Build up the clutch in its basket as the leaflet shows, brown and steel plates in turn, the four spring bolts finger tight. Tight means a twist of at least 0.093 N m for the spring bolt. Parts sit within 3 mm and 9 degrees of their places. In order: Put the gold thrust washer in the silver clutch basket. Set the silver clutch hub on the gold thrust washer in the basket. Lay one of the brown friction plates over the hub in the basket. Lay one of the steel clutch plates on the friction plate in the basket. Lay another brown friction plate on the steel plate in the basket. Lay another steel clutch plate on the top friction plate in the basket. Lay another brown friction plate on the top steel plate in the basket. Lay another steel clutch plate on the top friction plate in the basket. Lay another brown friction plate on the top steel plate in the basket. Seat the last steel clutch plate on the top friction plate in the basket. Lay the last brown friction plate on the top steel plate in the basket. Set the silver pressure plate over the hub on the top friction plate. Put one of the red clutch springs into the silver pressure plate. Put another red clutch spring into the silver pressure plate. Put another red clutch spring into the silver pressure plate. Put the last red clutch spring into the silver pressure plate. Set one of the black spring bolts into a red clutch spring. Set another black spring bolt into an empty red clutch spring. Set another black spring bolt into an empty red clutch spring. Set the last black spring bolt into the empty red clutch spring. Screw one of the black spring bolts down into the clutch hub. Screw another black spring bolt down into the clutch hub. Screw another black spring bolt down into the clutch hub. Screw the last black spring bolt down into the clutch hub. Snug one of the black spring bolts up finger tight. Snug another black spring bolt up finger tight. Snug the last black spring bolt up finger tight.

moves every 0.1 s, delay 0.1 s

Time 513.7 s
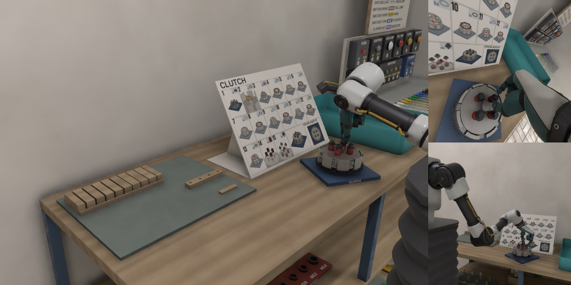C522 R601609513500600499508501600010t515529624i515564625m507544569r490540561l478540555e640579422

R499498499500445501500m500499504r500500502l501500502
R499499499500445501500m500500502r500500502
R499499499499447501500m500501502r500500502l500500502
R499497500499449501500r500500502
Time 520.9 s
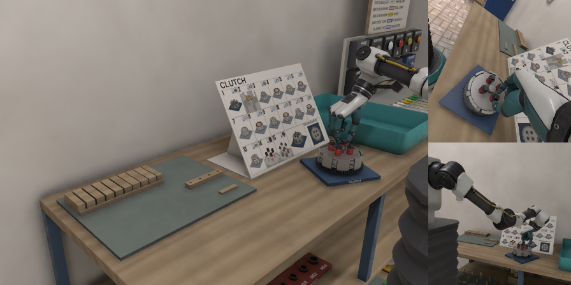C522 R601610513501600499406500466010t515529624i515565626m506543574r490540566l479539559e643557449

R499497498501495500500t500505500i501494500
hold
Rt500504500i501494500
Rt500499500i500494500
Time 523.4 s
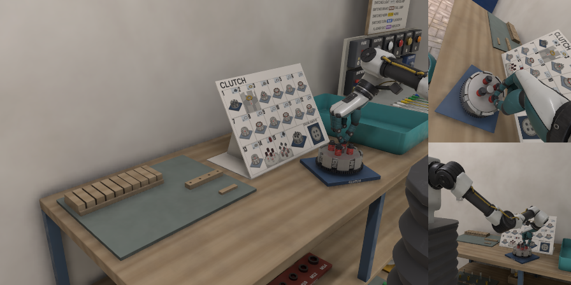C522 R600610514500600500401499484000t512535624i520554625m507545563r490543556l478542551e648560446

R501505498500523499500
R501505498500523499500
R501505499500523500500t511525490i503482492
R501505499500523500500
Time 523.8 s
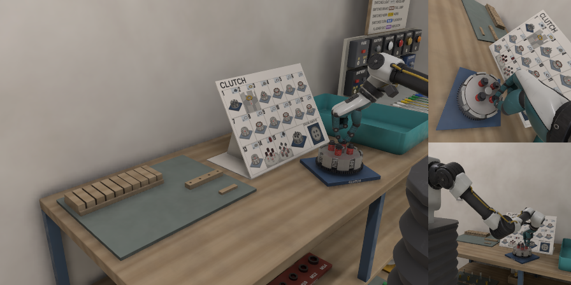C522 R600610513500600500401500515000t512534624i516554624m507545563r490543556l478542551e656565440

R501505499500519500500
R501505498
R501505498499503499500
hold
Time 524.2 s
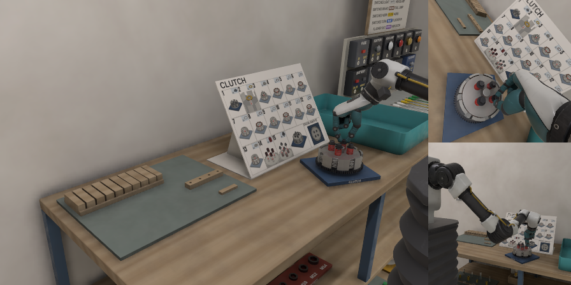C522 R600610514499600501407499538000t513534624i516554625m507545563r490543556l478542551e660567436

hold
R501505498500509499500
R501505498500518499500
R501505498499522499500
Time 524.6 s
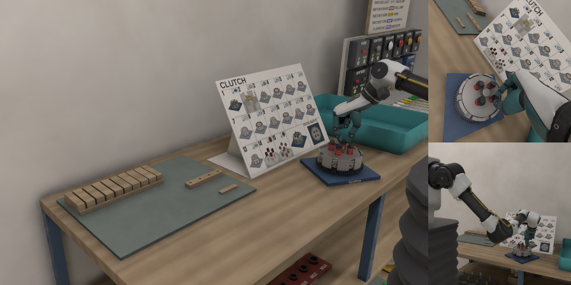C522 R601610514500600500409499541000t513534624i517554625m507545563r490543556l478542551e660568435

R501505498499523500500t511525490i503482493
R501505498499523500500
R501505497499523499500
R501505497499523499500
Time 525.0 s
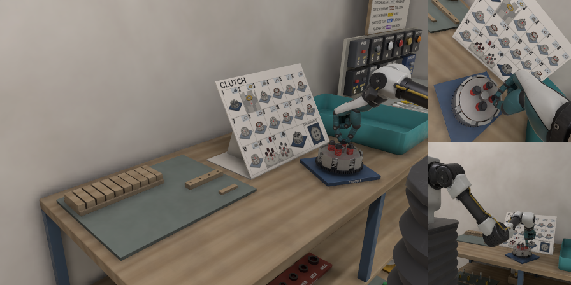C522 R601610514499600500426499567000t513534624i517555625m507545563r490543556l478542551e660572430

R500506497499524499500
R500506498499524499500
R500506497499522499500
R500505497499514499500t512525490i503482492
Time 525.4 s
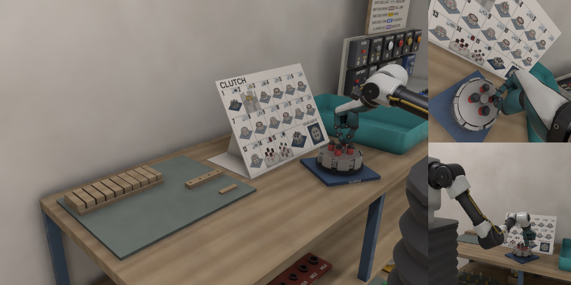C522 R601610514499600500451499587000t513534624i517555625m507545563r490543556l478542551e655576426

hold
hold
R500505497499509500500
R500505497499518500500
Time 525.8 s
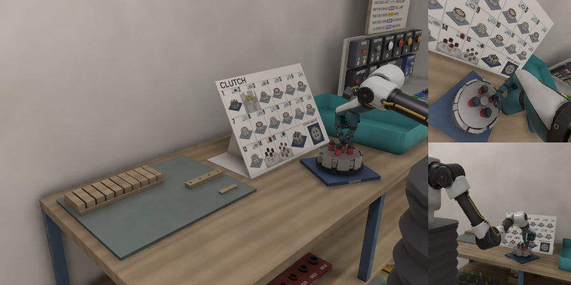C522 R601610514500600501461499592000t513534624i517555625m507545563r490543556l478542551e653577424

R500505497499523499500
R500505497499523499500
R499505497499523499500
R499506497499524500500
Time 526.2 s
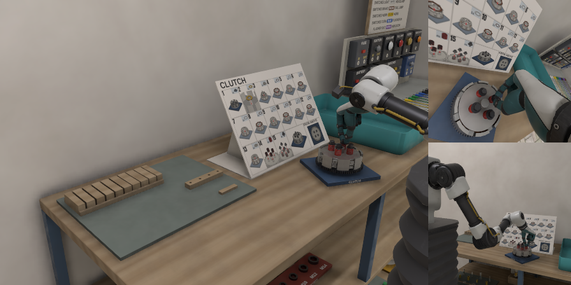C522 R601610514500600501487499599000t514535624i517555625m507545563r490543556l478542551e646579422

R499506497499523500500
R499506497499523500500
R499506497499523499500
R499505497499522499500
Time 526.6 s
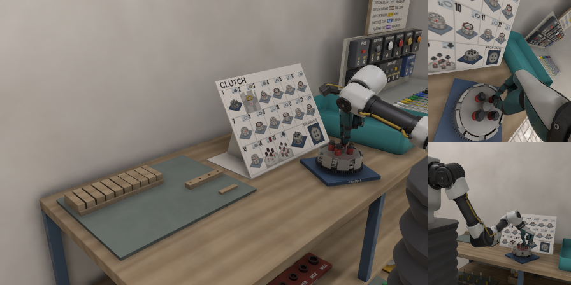C522 R601610514499600501518499598000t513535624i517555625m507545563r490543556l478542551e637579421

R499505497499515499500
hold
hold
R500505497498508500500
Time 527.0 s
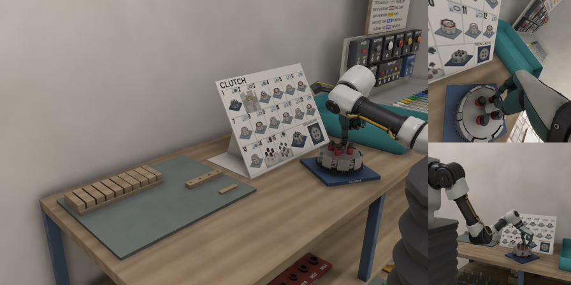C522 R601610514500600502538498593000t512535624i517555625m507545563r490543556l478542551e632579422

R500505497498516500500
R499505496499520500500
R499505496499520500500
R499505496499520500500
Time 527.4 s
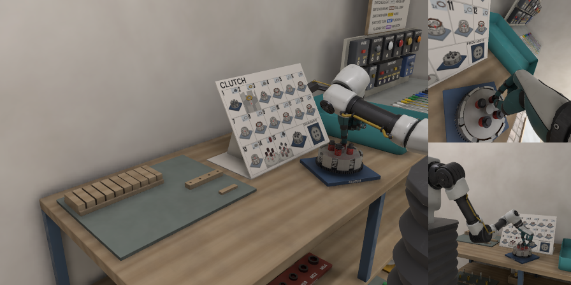C522 R601610514500600501552499585000t512535624i517555625m507545563r490543556l478542551e628577423

R499505496499519500500
R499505496499513500500
hold
hold
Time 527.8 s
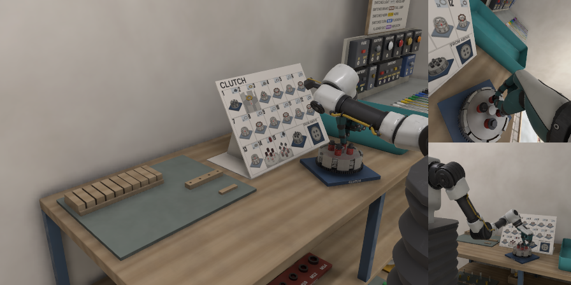C522 R602610514500600502571499571000t512535624i517555625m507545563r490543556l478542551e622575425

R499502497498493500500
R499499497499486500500
R500499497499488500500
hold
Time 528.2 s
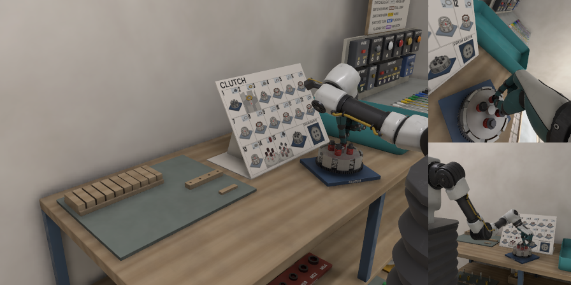C522 R601610513500600501564499577000t513535624i517555625m507545563r490543556l478542551e624576424

hold
hold
Rt507513496i501490496
R499499498t500499500i500499500
Rt500498500i500502500
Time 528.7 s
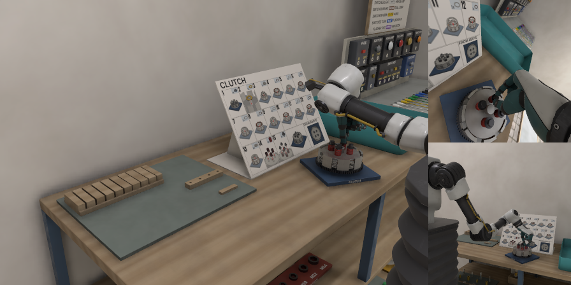C522 R602610513500600500561500580001t514535624i517556625m507545563r490543556l478542551e625576424

Rt501496500i500504500
Rt501494500i499507500m500500502r500499502l500499501
Rt501496500i498507499m500497504r500497504l501498505
Ri498506499m500499507r500499503l500499503
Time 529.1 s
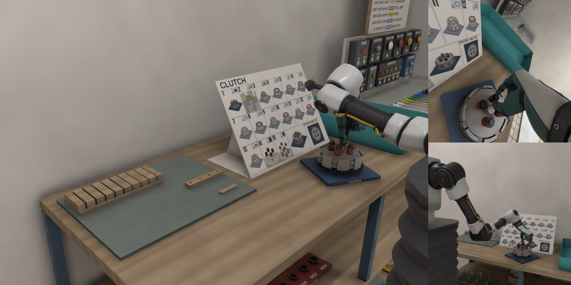C522 R601610513500600500561500579009t514529624i516562626m507544564r490543557l478541552e625576424

Rt501500500i499502500m500500504r500497504l501498503
Ri500500501m500500503r500498504l501498503
Rt500501500m500500502
Ri500498500r500500502l500500502
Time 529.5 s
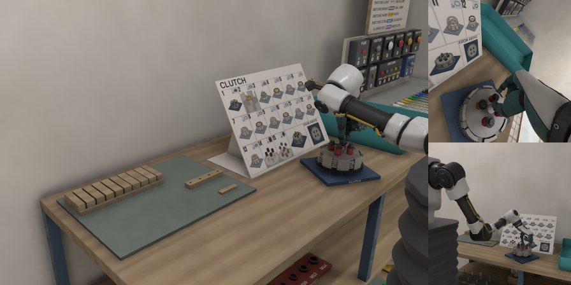C522 R601610513500600500561500579011t515529624i515566626m507543569r490539563l479539557e625576424

Rm500500502r500500502
Rm500500502l500500501
R500497498m500500502r500501501l500500502
R500489498500498500500m500500502r500501501
R499483498500493500500
R498485496500478500500m499501502
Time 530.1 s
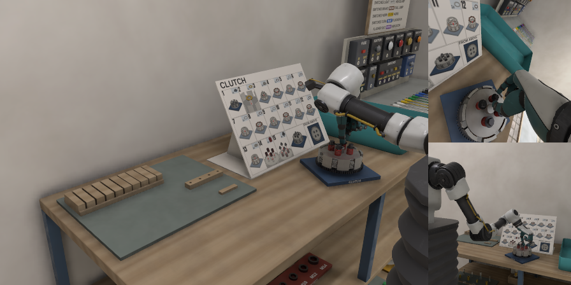C522 R601609513500600500560500580009t515529624i515565626m507543572r490540565l479539560e625576424

R497493493500462500500
R497497491501451500500
R496497491501446501500
R495497491500443501500
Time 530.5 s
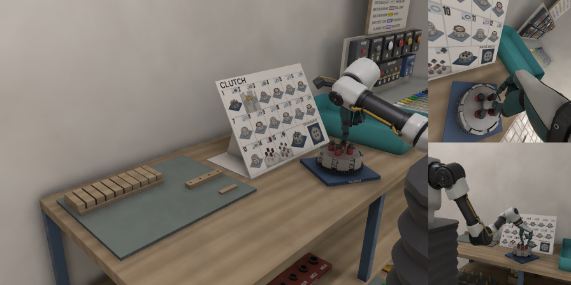C522 R600605511500600500519500598010t515529624i515565626m506543574r490540566l479539560e636580421

R494497491500442501500
R493497491500443501500
R493497491500444501500
R494497491499444500500
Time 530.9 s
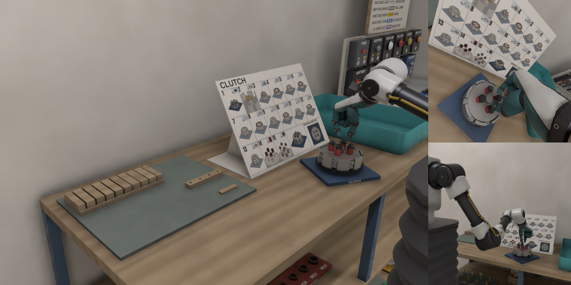C522 R598605508500600500443500582010t515529624i515565626m506544574r490540566l479539560e656576424

R495497491499445500500
R495497492499445501500
R494497492499446501500
R494496492499446501500
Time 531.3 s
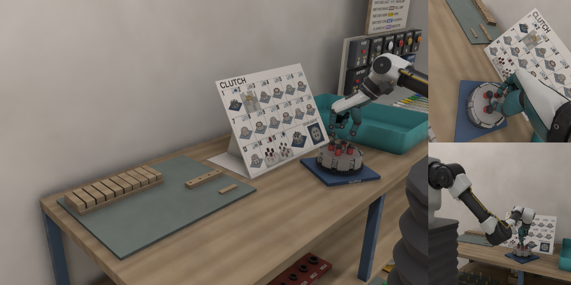C522 R596605504501600500402501520010t515529624i515565626m506544574r490540566l479539560e661568435

R494497491499448501500
R495499492499457501500
R496502493499468500500
R498506496500481499500
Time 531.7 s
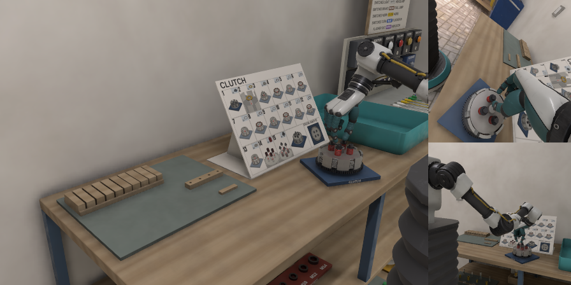C522 R594605502500600500412500452010t515529624i515564626m506544574r490540566l479539560e645563444

R500509497
R501508498
R501503498500500500500
hold
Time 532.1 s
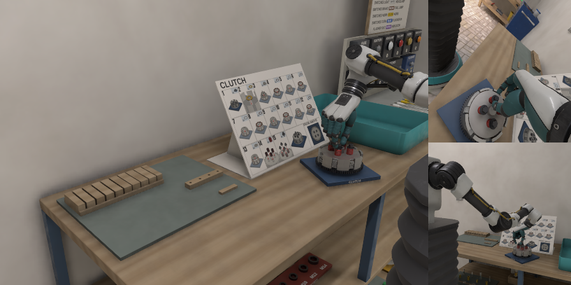C522 R594608501500600500421500438010t515529624i515564626m506544574r490540566l479539560e639561445

hold
hold
R499499500t500504500i500495500
R499499500500501500500
Rt500504500i500494500
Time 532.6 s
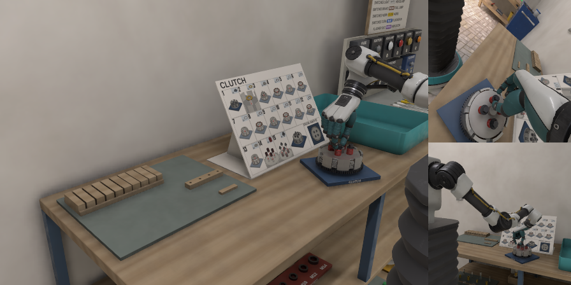C522 R594609501500600500421500438008t515530624i515563626m506544574r490540566l479539560e639561445

R500498499500502500500t500504500i501494500
R500498499500512500500t500499500i501494500
R500498499500524500500t501503499i501496499
R501499499500538500500t501509497i501492496m500500498r500500498l500501498
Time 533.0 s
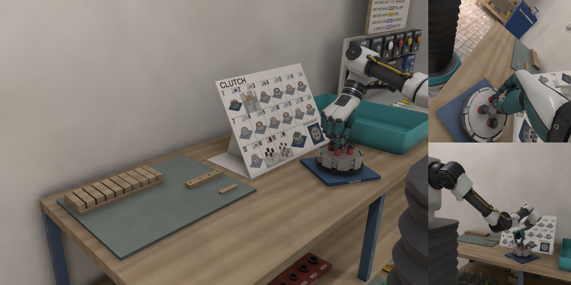C522 R593609501500600500417500444003t515533625i516557626m506544574r490540566l479539560e640562445

R501499500500549500500t502515495i502488494m501500497r500500497l501500497
R501499499500553500500i502487495l501500497
R501498499501553501500t502514496m500500497r500500497l501501497
R500498499501553501500t502513496m500500497r500500497l501500497
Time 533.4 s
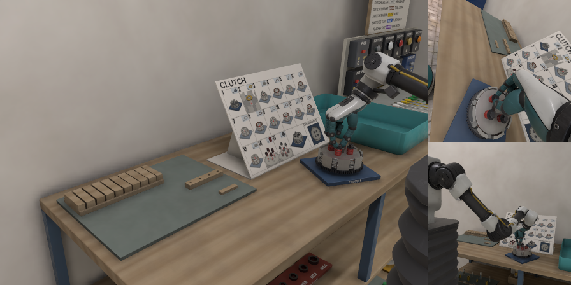C522 R594609502501600499400501501001t515534624i516556625m507544572r491540563l479539557e656569436

R500499498501554500500m500500497l500500498
R500499499500554500500m500500497r500500497l500500498
R500498499500555500500
R500498499500556499500m500500497r499501497l500501498
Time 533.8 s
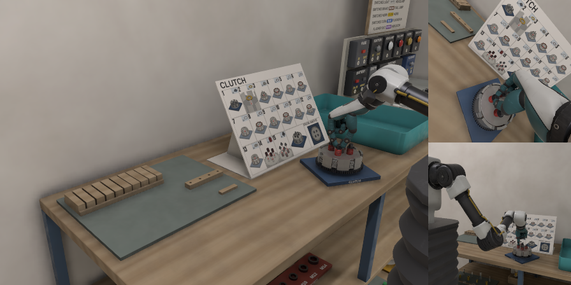C522 R594609502499600499427500568001t514535624i516556625m507544568r491540560l479540554e657577423

R499499499501558499500
R499499498501558499500t503513496m500500497l500501498
R500498498500559499500
R500498498499559499500m500501498r500501499l500501499
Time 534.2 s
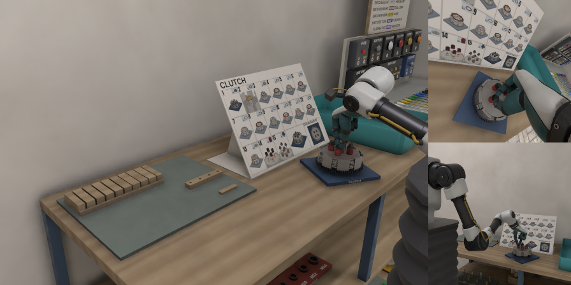C522 R594609502499600500497500600001t514535624i516556625m507544565r490541557l479541552e638583413

R499499498500558499500
R499499498500559499500
R499498498499559499500m500500499r500502499
R499498498499549499500
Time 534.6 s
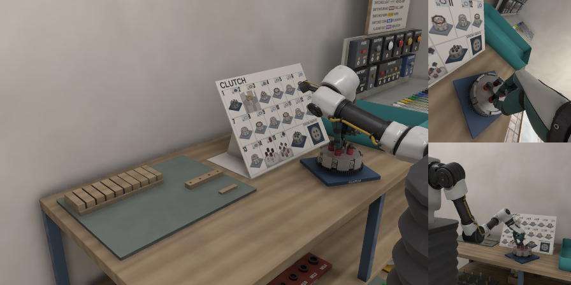C522 R594609502498600501570500571001t514534624i516556625m507545563r490541556l478542551e619578416

R499498498500527499500
hold
hold
R499497499499494500500t503511497i502490496
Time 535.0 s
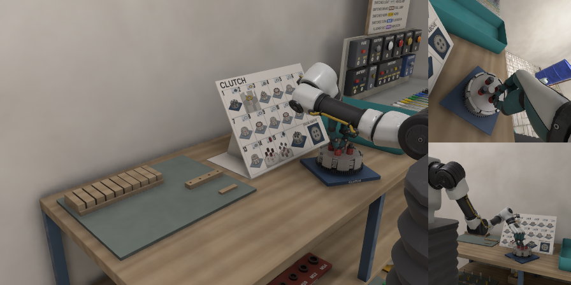C522 R594609502500600501594500534001t514535624i516556625m507545563r490543556l478542551e611572423

R499495499499486500500t501504499i501496499
R499496499500470500500t500499500i500501500
R500496499501456500500t499497500i499502500
R501497499501447500500t499494500i499504499
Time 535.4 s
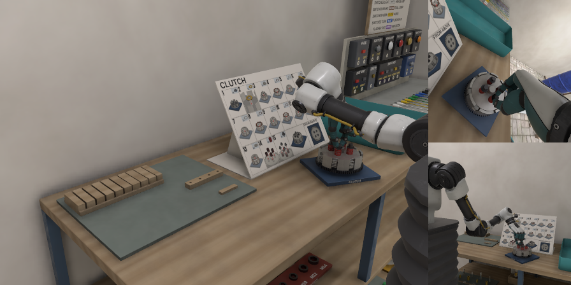C522 R594608502499600500585501553002t515534624i516558626m507545563r490543556l478542551e614575420

R501498499500445500500
R500499499500445500500t500499500
R499499499501445500500t501500500i500503500m500499505r500498504l501498502
R499498499501446500500m500499504r500499504l501498505
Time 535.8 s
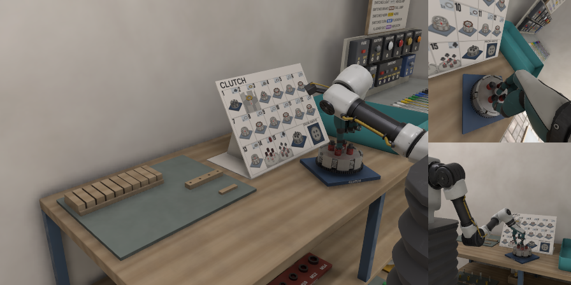C522 R594608502500600500526500597009t514529624i515562625m507545563r490543556l478542551e629582413

R500498499500445500500m500499508r500498507l500499504
R500498499500445500500m500500505l500499502
R499499499499445501500m500501504r500500503l500500502
R499499499499445501500m500500502r500500502
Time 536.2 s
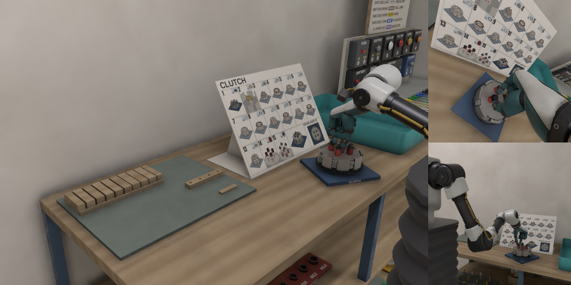C522 R594608502501600501452500587009t515530624i516564625m507543570r490540563l478540555e650581417

R500499499499446500500m499500502r500500502l500500502
R500498499499447500500m499500502l500500502
R499498499499447501500m500500502r500500502
R499498500499446501500l501500502
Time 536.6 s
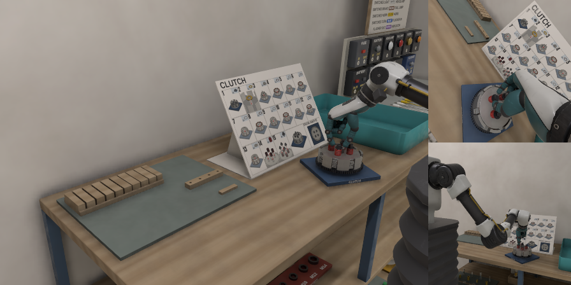C522 R594608501501600501405501531009t515530624i516564625m506544573r490541565l478539558e660572430

R500499500499447500500m500500501
R499500499499451500500
R499500497499457500500
R500499497499472500500
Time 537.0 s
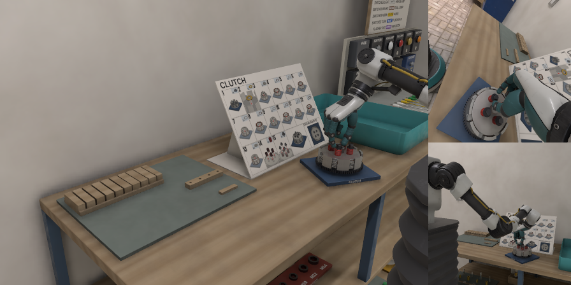C522 R594609502500600501408501460009t515530624i516564625m506544574r490541566l479539560e646564442

R500497497
hold
hold
hold
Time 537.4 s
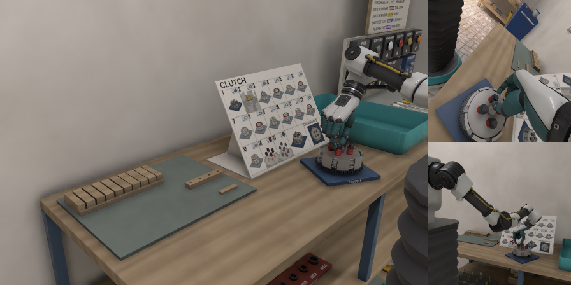C522 R593609501500600500421500438009t515530624i516564625m506544574r490541566l479539560e638561445

hold
R500498499500505500500t500504500i500497500
R501498499500510500500
R502498498500509500500i500496500
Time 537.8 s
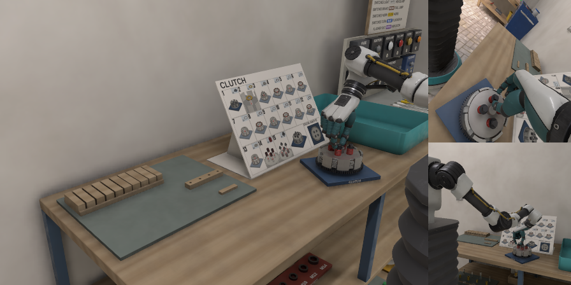C522 R593609501500600500420500440008t515530624i516564625m506544574r490541566l479539560e639561445

R501498498500506500500t500503500i500496500
R501499499500512500500t500503500i500496500
R500499499500524500500t500504500i500496500
R500499499500538500500t500499500i500499500
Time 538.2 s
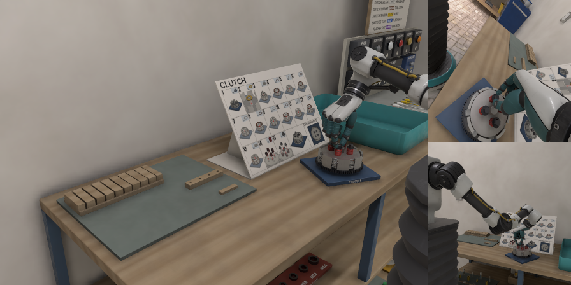C522 R594609502500600500412500452002t515534624i516559625m506544574r490541566l479539560e644563443

R501498499500547500500t501505498i501495498m500500499r500500499l500500499
R501499498501552500500t502511496i502490496m500500497r500500497l500500497
R501498498501553500500t502514495i502486495
R500498498501554501500t502512496m500500497r500500497l501500497
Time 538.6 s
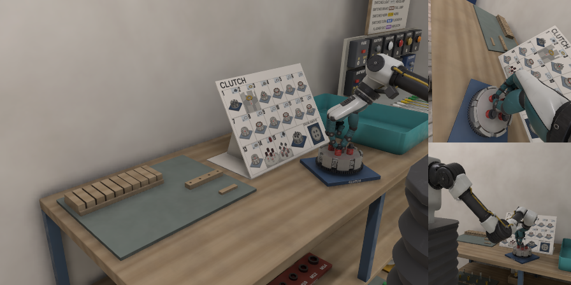C522 R594609502501600500400501510001t515535624i516559625m506544573r490541565l479539558e658569434

R500498499501554501500m500500497r500500497
R499498499501555500500m500500497l501500498
R500498499500556499500m500500497r500500497l500500498
R500498499500556499500m500500497l500500498
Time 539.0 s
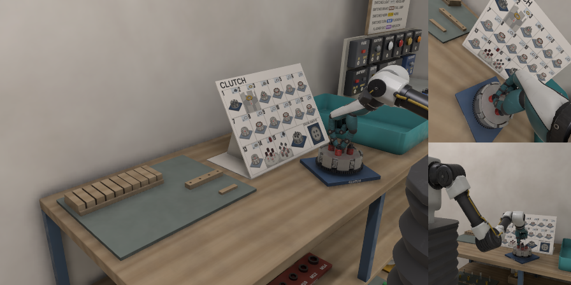C522 R594609502499600500434500575000t515536624i516558625m506544569r490540562l479539555e656578421

R500498499500557499500m500500497r500500497l500500498
R500498499500557499500
R500498499500557499500m500500497r499501498l500501498
R500498499500556498500
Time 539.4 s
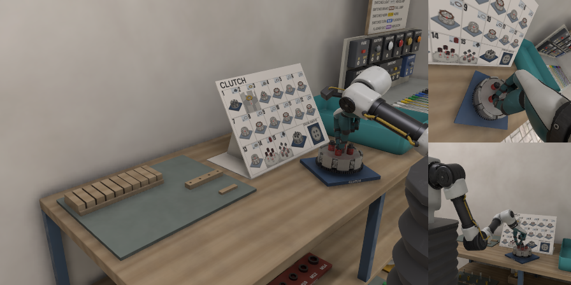C522 R594609502498600500507501600001t515535624i516558625m506544566r491540559l479540553e636583412

R499498499500557498500
R499498498500557499500t502513496i502489496m500501499r500501499l500501499
R500498498500557499500
R500498498499541499500
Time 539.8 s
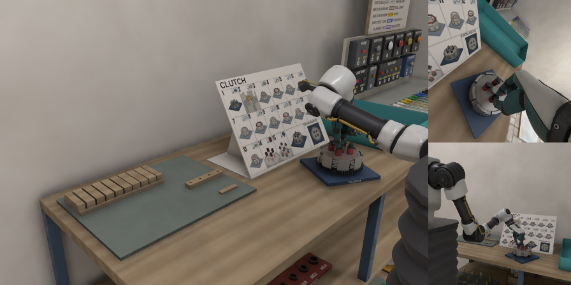C522 R594609502498600501575501566001t515535624i516557625m506545563r490541557l479541551e617577417

R500497498499520499500r500501499
hold
hold
R500496498499494499500t502512496i501490496
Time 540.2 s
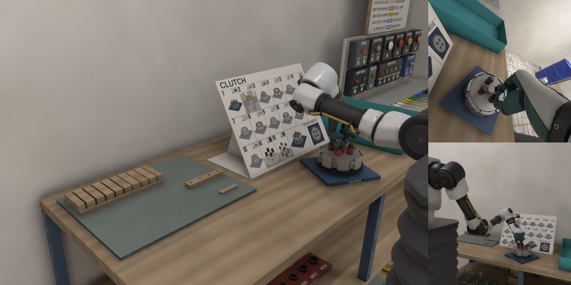C522 R595609502499600501594500534001t515535624i516557625m506545563r490542556l478541551e611572423

R500495499500485499500t501506499i501495499
R500496499500469500500t499500500i500501500
R500496499500455500500t499497500i500502500
R500497499500447500500t499496500i499504500
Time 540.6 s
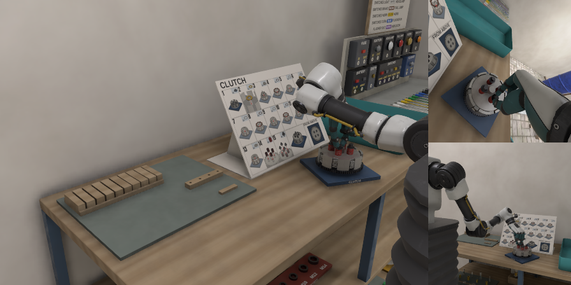C522 R594608502500600500585500553002t515534624i516558625m506545563r490542556l478541551e614575420

R500498499501446500500i500503500
R500499499501446500500i500503500m500500502r500499502l500499501
R499499499500445500500t500499500i499503500m500501504r500497503l501498503
R499499499500445500500m500499505r500499506l500498505
